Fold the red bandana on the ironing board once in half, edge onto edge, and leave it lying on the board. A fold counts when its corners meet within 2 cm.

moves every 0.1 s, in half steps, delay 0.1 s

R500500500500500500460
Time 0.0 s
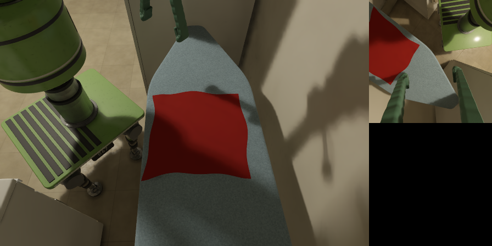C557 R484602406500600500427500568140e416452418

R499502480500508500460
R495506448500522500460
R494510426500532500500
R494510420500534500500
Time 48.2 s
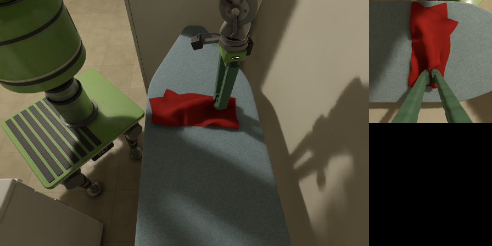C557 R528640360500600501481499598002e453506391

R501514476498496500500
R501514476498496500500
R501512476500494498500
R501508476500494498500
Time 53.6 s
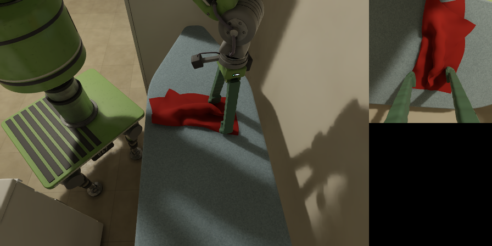C557 R528645353500600500476500597098e454512387

R498468500
R492434502500502500500
R480412505500506498500
R462414508502512500500
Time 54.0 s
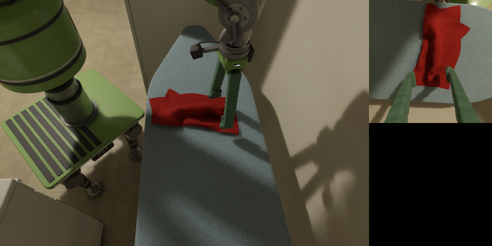C557 R526634354501600499478501598098e450502388

R445426511502516502500
R429446514500518502500
R427470516500516502500
R437488513502512504500
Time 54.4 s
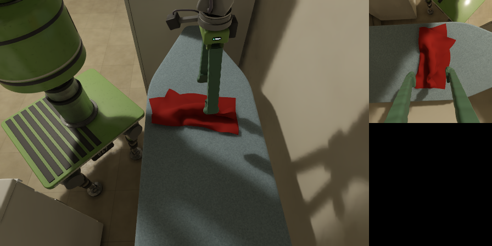C557 R513621357502600499490501600098e440483391

R462500508502506504500
hold
hold
hold
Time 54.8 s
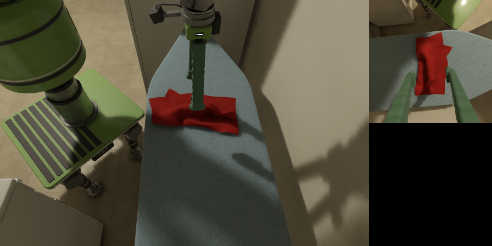C557 R508621358501600500493500600098e438480391

R481504513500510500460
R461510526500520500460
R456516530500522500460
R459526528500522500500
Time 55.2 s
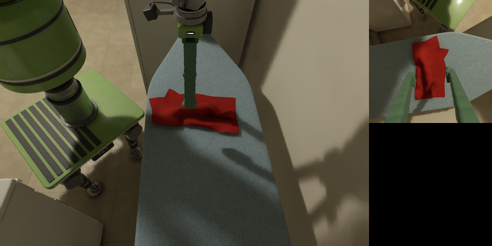C557 R501623362501600500505500600096e436476393

R465534524500524502460
R469540522502524502460
R475548517502520500460
R481552513500518500460
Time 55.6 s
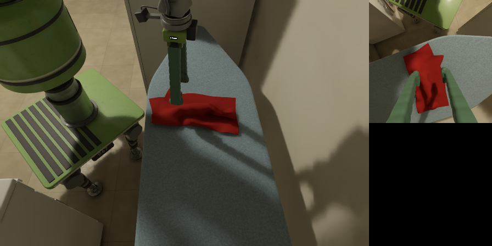C557 R495631367500600500520500598067e436476394

R488552509500510500460
R492552506500502500460
R494544502500500500460
R496530500500500500465
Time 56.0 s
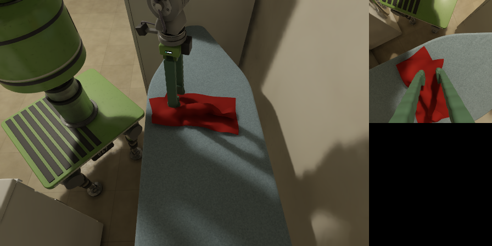C557 R492643368500600500526500597027e441483392

R494514496500492500500
R486504493500484500500
R481502491500482500500
R481502491500480500500
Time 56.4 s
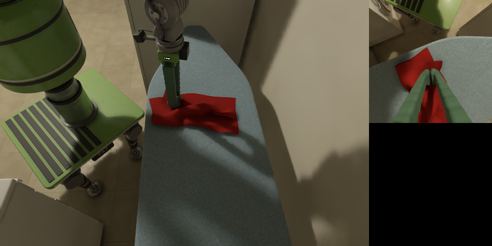C557 R490645367500600500517500599000e440483391

R481500491500480500500
R482500493500482500500
R488500495
hold
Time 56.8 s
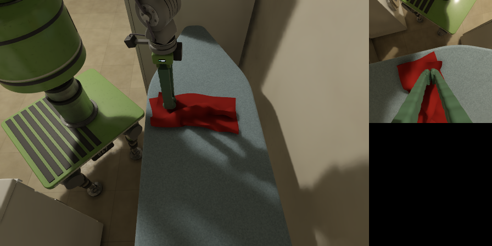C557 R487645366500600500505500600000e439482389

hold
hold
R502500500500498500500
hold
R500500500
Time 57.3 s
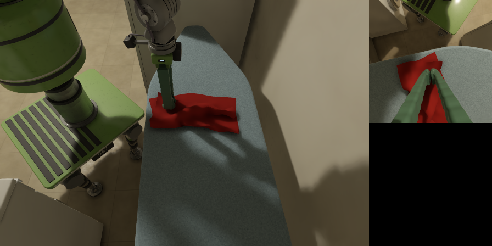C557 R487645366500600500505500600000e439482389

R492500496500494500500
R486500493500486500500
R482500493500480500500
R480502493500480500500
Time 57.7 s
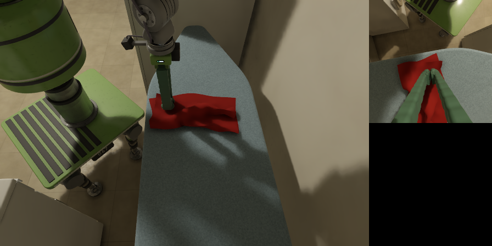C557 R485645364500600500497500600000e438481388

R480502493500480500500
R480500493500482500500
R488500495498490502500
R496500498
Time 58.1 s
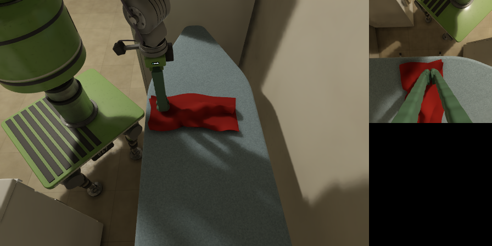C557 R481645363501600500484500599000e436480387

R500502500500500500500
hold
R500500500
hold
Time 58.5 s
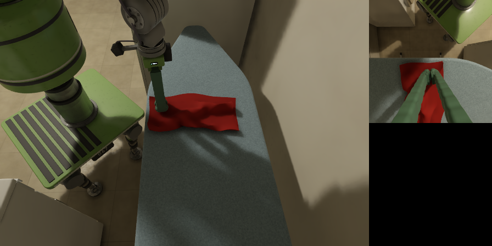C557 R480645363500600500483500599000e436480387

R502498500
R510472501
R522440505500500500540
R545426510500506500540
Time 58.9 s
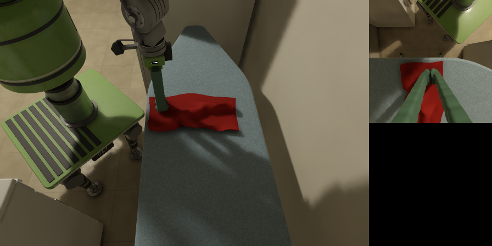C557 R482641363500600500483500599000e434476389

R567432514500516500540
R585448517500520502540
R595460519500520502540
R599474521502520500540
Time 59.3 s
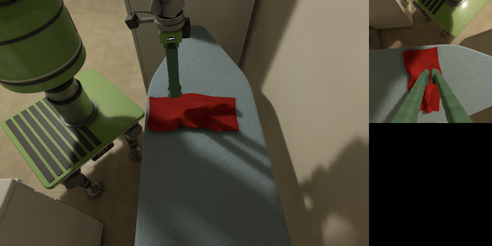C557 R497627366500600499494501600011e437476395

R601484521502520498540
R601494521500520498540
R599500521500520498540
R587506517500518498540
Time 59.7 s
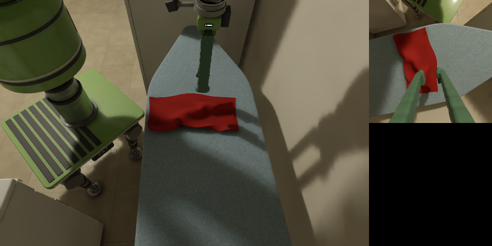C557 R519624371499600500510500600047e447488398

R571508514500514498533
R543506510
R516502503500502496500
hold
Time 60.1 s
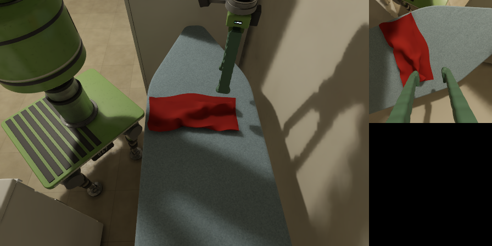C557 R532625374498600500518500598083e452496399

hold
R500516498500486498460
R500530498500474500500
R500534496500468500500
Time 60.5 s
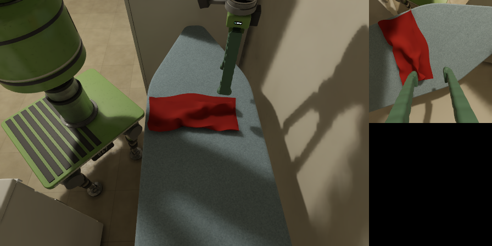C557 R532627373500600500511500599084e452498399

R502532496500468500500
R502534494500468500500
R504532492500468498500
R506532492500468498500
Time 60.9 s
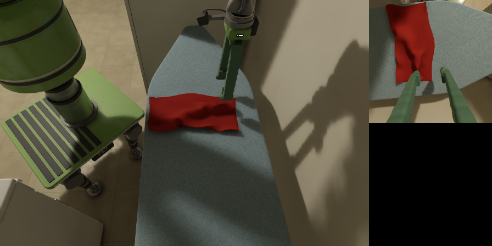C557 R532633372499600500490500600063e454501398

R507530490500470500500
R509532485500480500500
R513532481
R509528481500498498500
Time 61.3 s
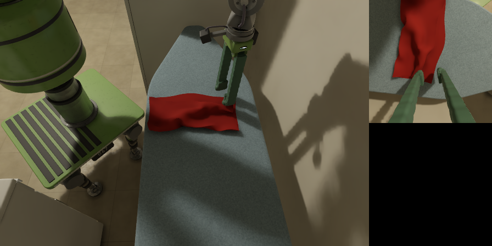C557 R534641369499600500469499595044e456510396

R507520486
R506510492
hold
hold
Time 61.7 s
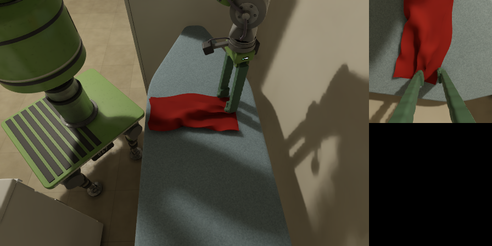C557 R535645367500600500469500595044e457513394

hold
R502502504500504500500
R505502510500508500500
R507502516500512500500
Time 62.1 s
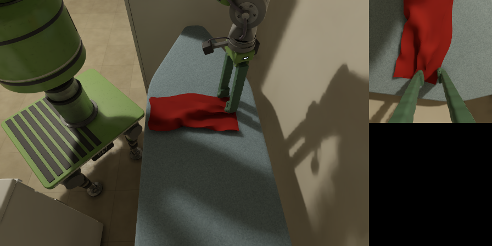C557 R536645367500600500471500596045e457513395

R509502520500514500500
R509502522500516500500
R509502522500518502500
R511502521502520500500
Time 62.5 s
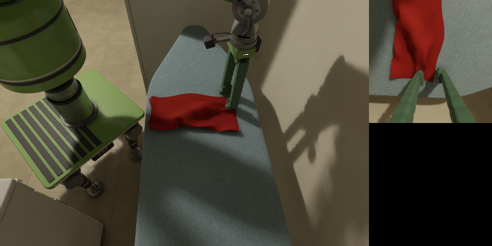C557 R538645371500600499482501598045e458514398

R511502521502520500500
R511502521500518500500
R511502517500514500500
R505502512502508500500
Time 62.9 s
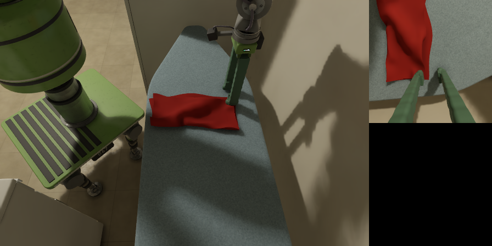C557 R540645376500600499496501600045e459516400

hold
R500502500
hold
R500498500
R498478500500502500500
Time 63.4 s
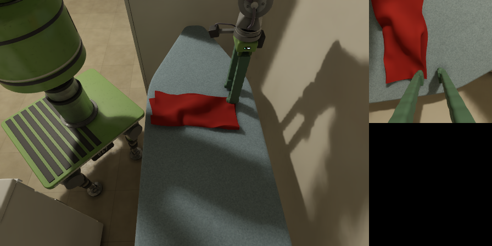C557 R540645377500600500498500600045e459516400

R496452498500504500540
R488430497500508500540
R476428493500510500540
R466446492500510500540
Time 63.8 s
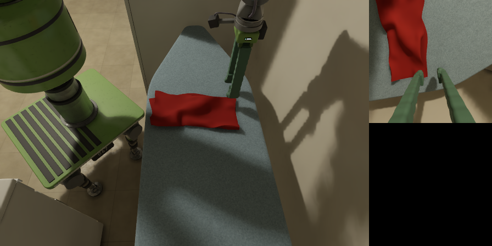C557 R539636377500600500502500600046e457508400

R460468492500510502540
R474486493502506502537
R490496497
R498500498500500502500
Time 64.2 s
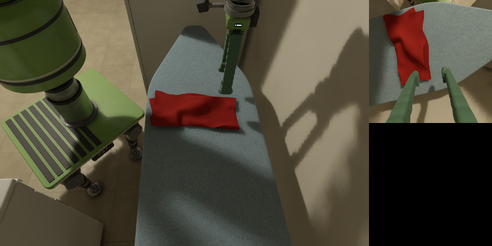C557 R532627375501600500508500600083e452496400

R500500500
hold
hold
R472500498500498500460
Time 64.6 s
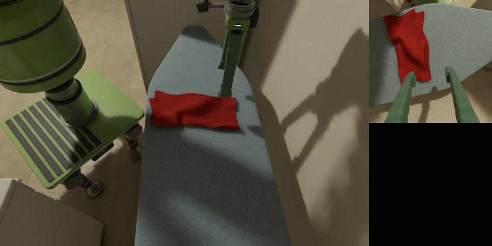C557 R532627375500600500508500600098e452497400

R444500493500496500460
R429498492500496500460
R427500492500496500500
R427504492500496502460
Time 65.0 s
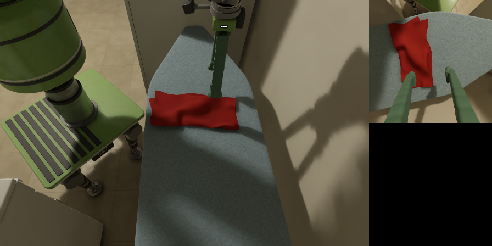C557 R522627374501600500506500600094e447488399

R425506492500496502460
R427508492500496502460
R429510492500496502460
R429514492500496502460
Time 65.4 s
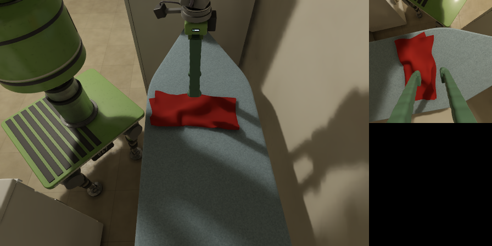C557 R504629372501600500503500600055e439477397

R429522492500496502460
R435530491500498502460
R442540493
R456548494
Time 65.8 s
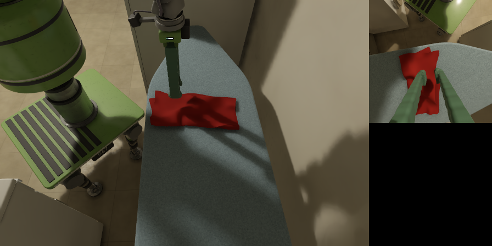C557 R489635370501600500500500600019e435475394

R472548498
R486540501
R496526498
R495514490500494500500
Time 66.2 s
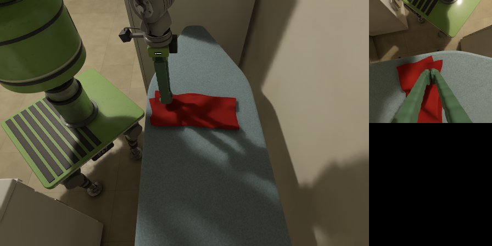C557 R484644369500600500500500600000e438480391

R493504482500490500500
R491500478500488500500
R491500476500488500500
R491500478500488500500
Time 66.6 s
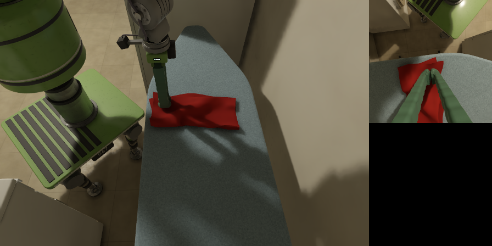C557 R482645366500600500494500600000e437480389

R491500480498488500500
R493500488
R498500496
hold
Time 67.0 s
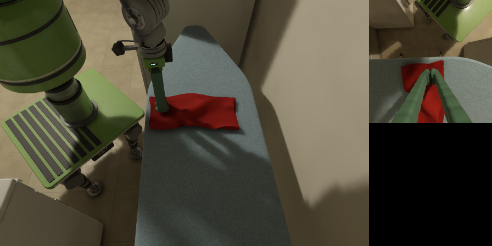C557 R481645362500600500487500599000e436480387

hold
hold
R502488500
R502474500
R502462502
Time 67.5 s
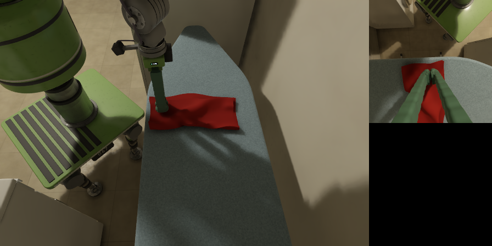C557 R481643362500600500487500599000e435478388

R506452504500500500540
R516432505502502502540
R525412509502506502540
R537406514500508500540
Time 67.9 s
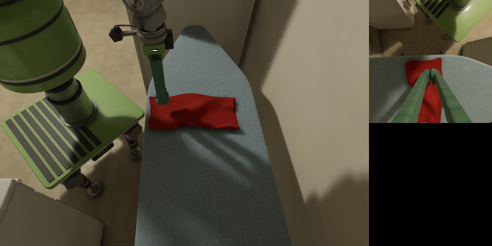C557 R483630363500600500488500599000e430470392

R549412519500510500540
R565424525500510502540
R572438526502508502540
R570460528502506500540
